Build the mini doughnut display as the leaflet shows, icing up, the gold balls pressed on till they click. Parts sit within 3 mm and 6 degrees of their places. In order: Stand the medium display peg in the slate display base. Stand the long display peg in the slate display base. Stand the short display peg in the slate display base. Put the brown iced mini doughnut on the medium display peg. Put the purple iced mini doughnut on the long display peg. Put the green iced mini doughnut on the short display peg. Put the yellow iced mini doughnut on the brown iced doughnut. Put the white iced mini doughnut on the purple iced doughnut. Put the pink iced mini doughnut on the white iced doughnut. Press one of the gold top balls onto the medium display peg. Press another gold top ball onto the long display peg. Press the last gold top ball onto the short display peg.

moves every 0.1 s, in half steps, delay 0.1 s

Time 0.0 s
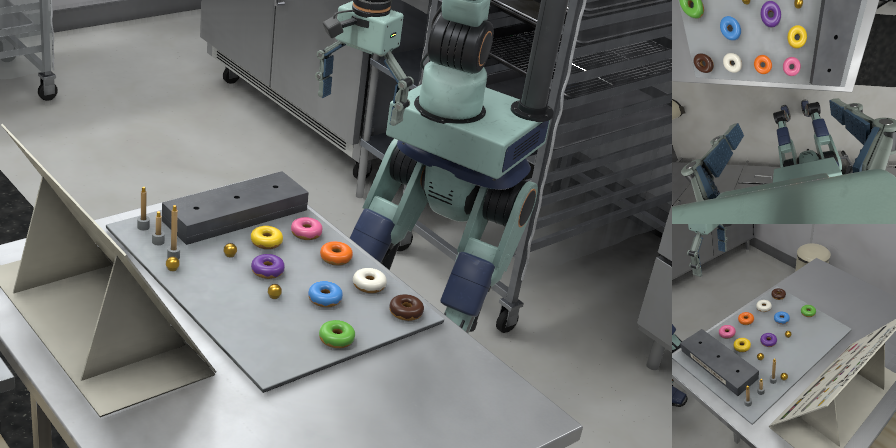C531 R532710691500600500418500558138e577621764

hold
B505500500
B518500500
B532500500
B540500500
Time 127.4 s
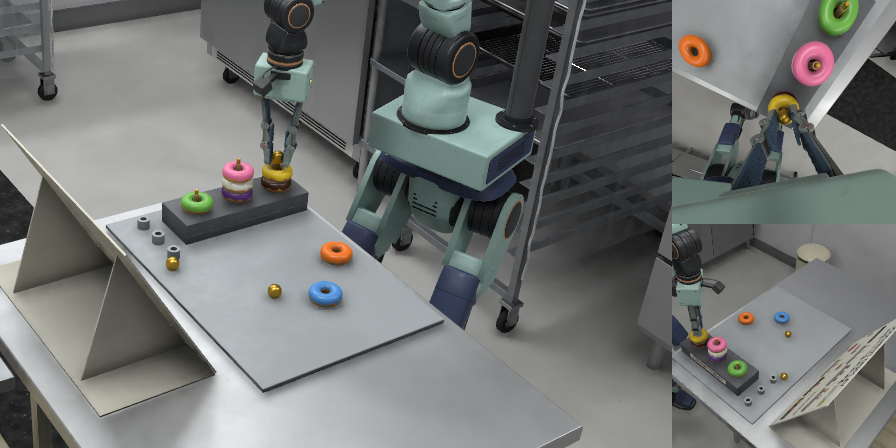C531 R498744708500600500402500518021e557622747

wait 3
R500504500
hold
hold
R500504500500500500516
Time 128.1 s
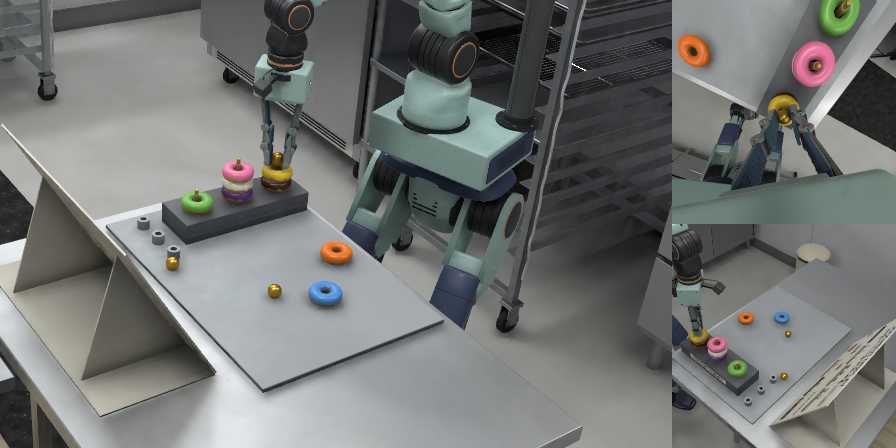C531 R498744708500600500402500518021e557622747

hold
hold
hold
hold
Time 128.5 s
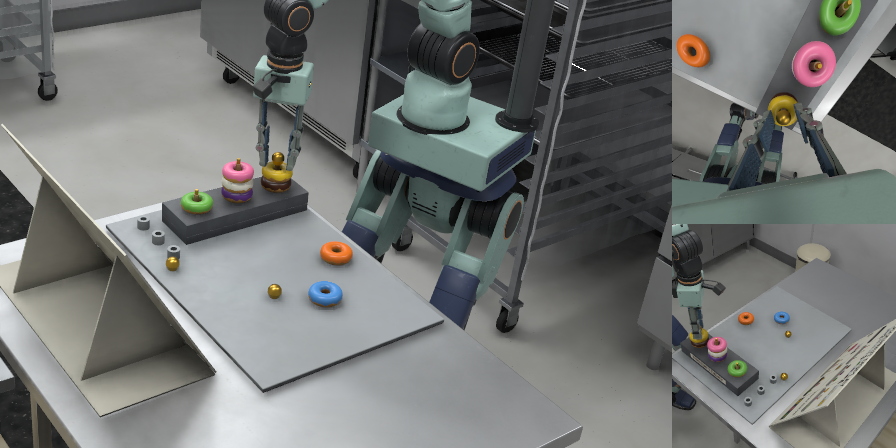C531 R498745708500600500402500518038e557623747

hold
R500494500
R500486500
R500476500
R500470500
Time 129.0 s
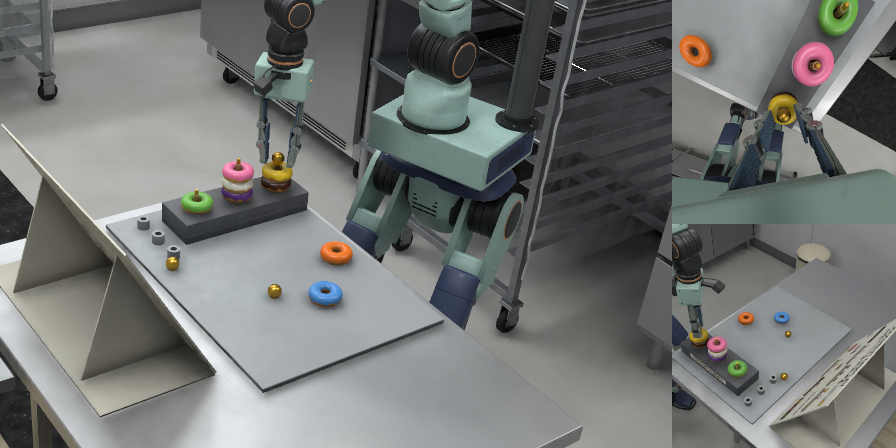C531 R498743708500600500402500518038e557622748

R500460500
R501454496
R501452481
R500460461
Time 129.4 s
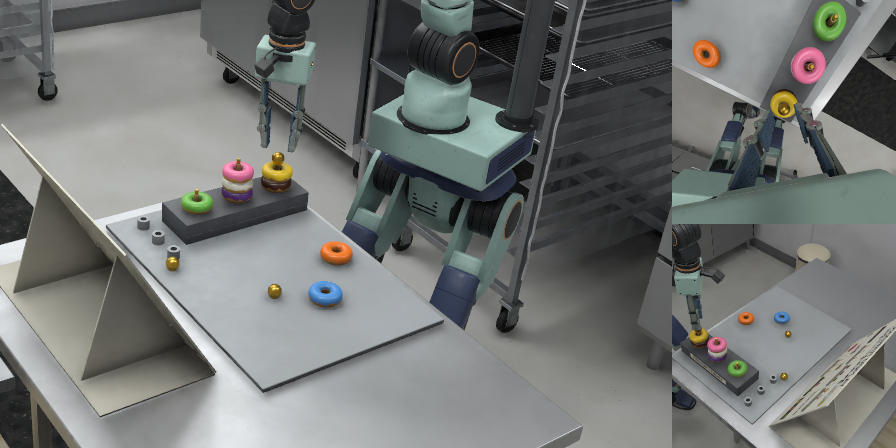C531 R498734707500600500402500518038e561621751

R499484438
R502506418
R501516405
R505518403
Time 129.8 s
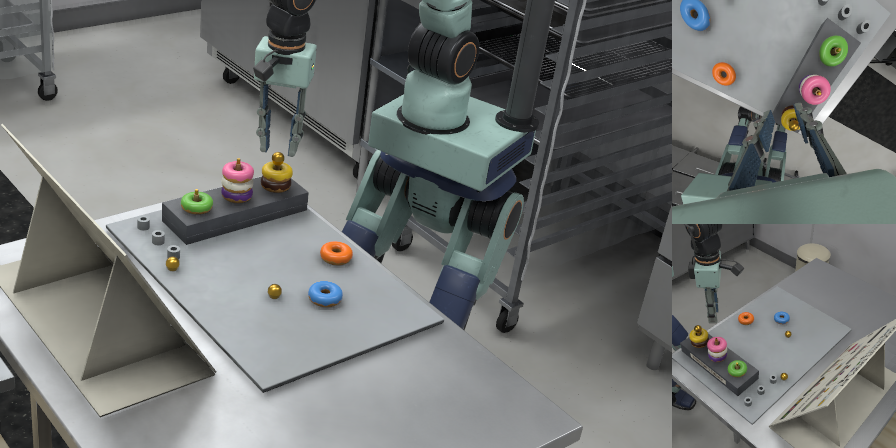C531 R498731692500600501402500518038e558622746

R505520403e479524436
R508522403
R508520403
R504518405
